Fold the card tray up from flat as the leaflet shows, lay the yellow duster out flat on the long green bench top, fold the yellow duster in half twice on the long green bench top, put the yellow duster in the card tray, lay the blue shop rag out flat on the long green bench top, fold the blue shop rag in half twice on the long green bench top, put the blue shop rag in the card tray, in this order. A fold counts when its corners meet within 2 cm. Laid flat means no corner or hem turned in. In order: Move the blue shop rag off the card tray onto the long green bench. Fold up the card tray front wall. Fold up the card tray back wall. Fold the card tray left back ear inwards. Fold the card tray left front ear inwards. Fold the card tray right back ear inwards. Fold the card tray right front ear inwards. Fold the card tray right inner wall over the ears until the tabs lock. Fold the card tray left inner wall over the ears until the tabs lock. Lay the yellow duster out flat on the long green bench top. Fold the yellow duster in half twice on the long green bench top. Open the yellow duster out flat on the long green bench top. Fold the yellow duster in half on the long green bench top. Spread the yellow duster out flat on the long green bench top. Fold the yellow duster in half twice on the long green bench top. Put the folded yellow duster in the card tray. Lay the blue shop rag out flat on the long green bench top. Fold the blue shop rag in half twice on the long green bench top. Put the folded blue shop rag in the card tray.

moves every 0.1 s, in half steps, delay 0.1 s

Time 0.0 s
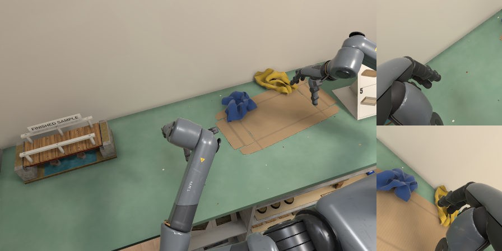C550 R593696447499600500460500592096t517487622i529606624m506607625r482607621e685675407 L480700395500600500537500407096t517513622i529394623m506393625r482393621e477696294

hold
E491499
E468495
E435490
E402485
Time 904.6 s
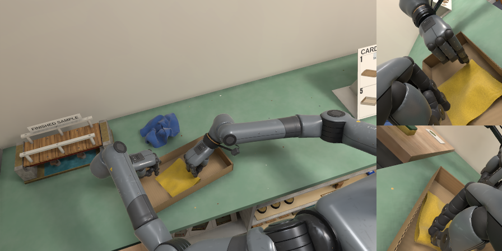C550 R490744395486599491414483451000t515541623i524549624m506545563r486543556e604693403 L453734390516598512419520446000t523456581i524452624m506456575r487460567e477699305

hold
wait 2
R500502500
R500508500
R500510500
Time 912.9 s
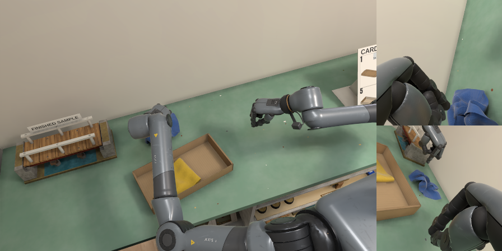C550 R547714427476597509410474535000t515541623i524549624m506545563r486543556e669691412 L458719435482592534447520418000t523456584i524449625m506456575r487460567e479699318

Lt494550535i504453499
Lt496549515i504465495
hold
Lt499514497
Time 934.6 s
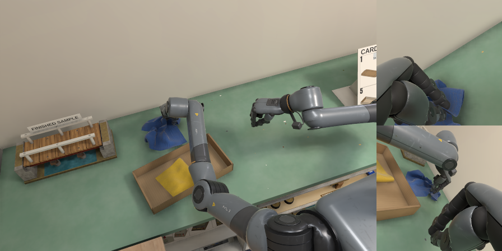C550 R547714427476597509410474535000t515541623i524549624m506545563r486543556e669691412 L468743459500600500545500411000t512459623i524450625m506455563r486458557e502706351

L502488501
hold
hold
hold
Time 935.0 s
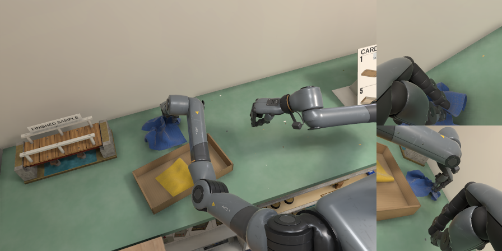C550 R547714427476597509410474535000t515541623i524549624m506545563r486543556e669691412 L468741459500600500545500411000t512459623i524450625m506455563r486457556e502706352

L501498498
R508500501 L501484498
R517500505500502500500 L501466498
R528498510 L503448499
R534500512502502501500 L505438498
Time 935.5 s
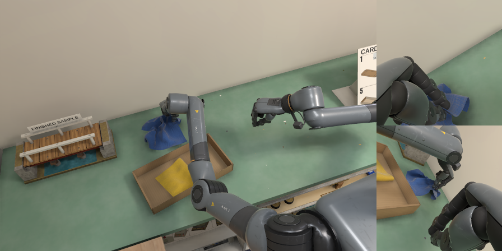C550 R549714427476597509410474536000t515541623i524549624m506545563r486543556e671691411 L468737459500600500545500411000t512459623i524450625m506455563r486457556e502705351

R536500513501502503500 L505434498
R534500512 L503434497
R534500512 L503432497
R534498512502502501500 L504432495
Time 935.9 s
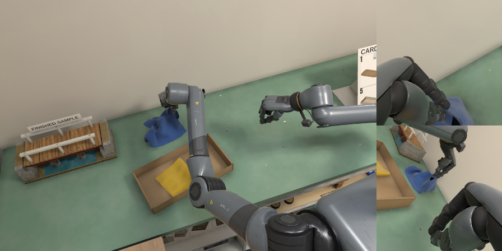C550 R556714430475596510411473537000t515541623i524549624m506545563r486543556e679689408 L469724458500600500545500411000t512459623i524450625m506455563r486457556e500701353

R536498513 L508434497
R538500513499502502500 L513432501
R538500513499502502500 L517434501502502501500
R536500513 L522434500504504502500
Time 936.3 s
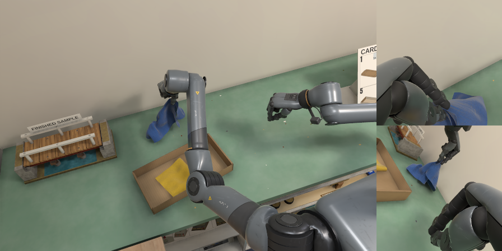C550 R564713433474596511412472538000t515541623i524549624m506545563r486543556e686686404 L471709458500600500545500411000t512459623i524450625m506455563r486457556e499696355

R534500512502502501500 L525436502
R534500512 L529438503502504501500
R536500513 L534440506504504502500
R538500513499502502500 L537444505506504502500
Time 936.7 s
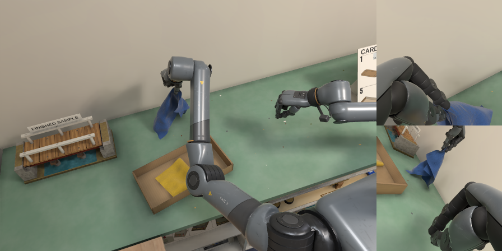C550 R572713436474596512413471539000t515541623i524549624m506545563r486543556e693682400 L476695458499600503543503410000t512459623i524450625m506455563r486457556e499692358

R536500513 L540446503506506502500
R536500513501502503500 L542448504506506502500
R536498513 L545450506506506502500e504482510
R536500513 L548454505504506502500
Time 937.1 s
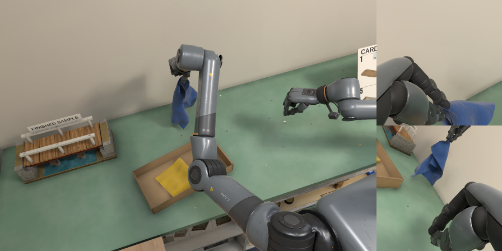C550 R579713439472595513413469540000t515541623i524549624m506545563r486543556e699676395 L484684459497600507539507408000t512459623i524450625m506455563r486457556e501689360

R534500512500502500500 L552458504504506502500
R536500513501502503500 L557462504504508502500
R536500513 L561468504504508502500
R536500513500502500500 L561472504504508502500
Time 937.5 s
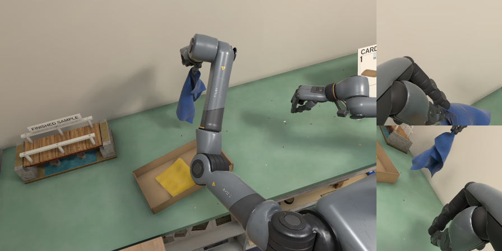C550 R587713441471595513414468541000t515541623i524549624m506545563r486543556e704669390 L495675461496599510534511407000t512459623i524450625m506455563r486457556e503686363

R535500510500502500500 L561478504504508500500
R534500512501502503500 L563478505504510500500
R536500513 L563478505502510501500
R536500513 L563478505502508501500
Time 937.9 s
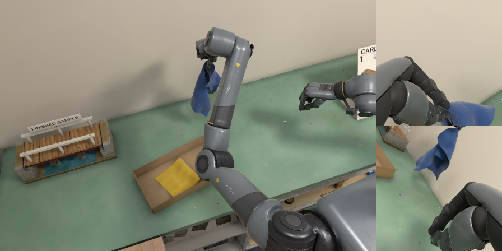C550 R595713444470594514415467541000t515541623i524549624m506545563r486543556e707661385 L509669462497599514528514405000t512459623i524450625m506455563r486457556e507685366

R532500511500502500500 L559480505504508502500
R528500510 L554480505504508502500
R521500507502502501500 L540486502502506501500
R515500506 L529492499
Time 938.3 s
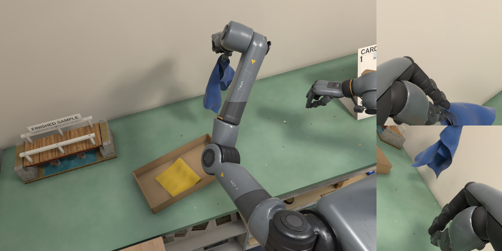C550 R602713447470594515416467542000t515541623i524549624m506545563r486543556e708653380 L522665463496599516522516404000t512459623i524450625m506455563r486457556e511683369

R507500503 L515494500501502498500
hold
hold
hold
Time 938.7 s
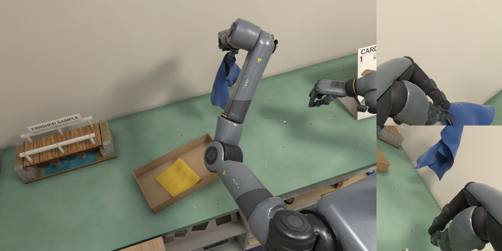C550 R604713448470594516416466543000t515541623i524549624m506545563r486543556e708650379 L526663463497599516520516403000t512459623i524450625m506455563r486457556e513682370

hold
hold
hold
hold
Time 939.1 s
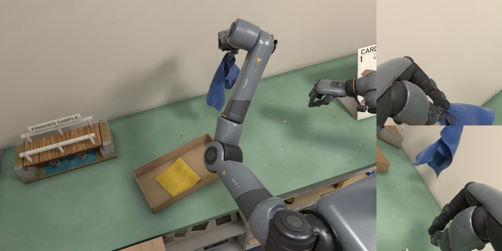C550 R604713447470594516416466543000t515541623i524549624m506545563r486543556e708650379 L526663463497599516520516403000t512459623i524450625m506455563r486457556e513682370

hold
hold
hold
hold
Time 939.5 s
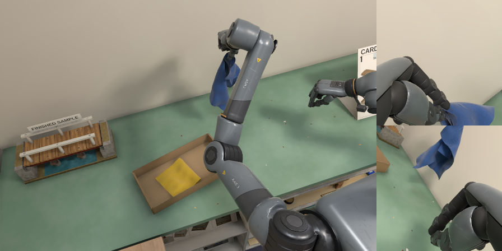C550 R604713448470594516416466543000t515541623i524549624m506545563r486543556e708651379 L526663463497599516520516403000t512459623i524450625m506455563r486457556e513682370

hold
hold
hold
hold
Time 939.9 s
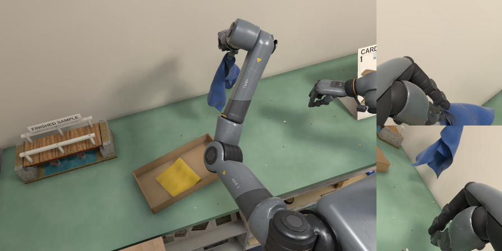C550 R604713448470594516416466543000t515541623i524549624m506545563r486543556e708651379 L526663463497599516520516403000t512459623i524450625m506455563r486457556e513682370

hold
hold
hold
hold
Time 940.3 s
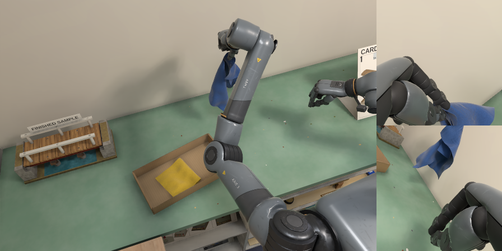C550 R604713448470594516416466543000t515541623i524549624m506545563r486543556e708651379 L526663463497599516520516403000t512459623i524450625m506455563r486457556e513682370

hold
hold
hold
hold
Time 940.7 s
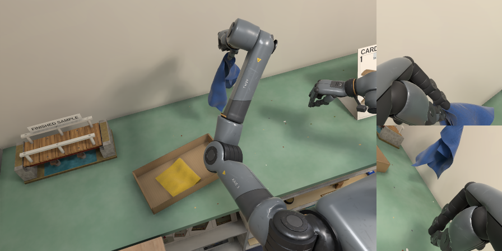C550 R604713448470594516416466543000t515541623i524549624m506545563r486543556e708651379 L526663463497599516520516403000t512459623i524450625m506455563r486457556e513682370

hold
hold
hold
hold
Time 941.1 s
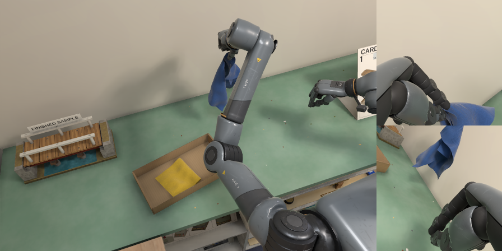C550 R604713448470594516416466543000t515541623i524549624m506545563r486543556e708651379 L526663463497599516520516403000t512459623i524450625m506455563r486457556e513682370

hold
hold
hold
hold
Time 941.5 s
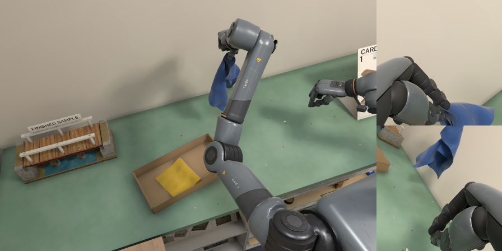C550 R604713448470594516416466543000t515541623i524549624m506545563r486543556e708651379 L526663463497599516520516403000t512459623i524450625m506455563r486457556e513682370

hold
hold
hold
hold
L509504489502504501500
